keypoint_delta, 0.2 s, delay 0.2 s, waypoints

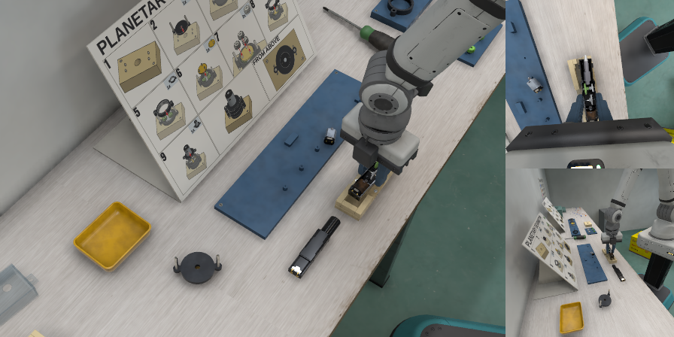R 224 909 656, 8 100 5, 74 -2 -67, 23. Base. Camera 955, 3 81 59, 100 -3 0

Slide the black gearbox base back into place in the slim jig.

R503505504482501481481503495
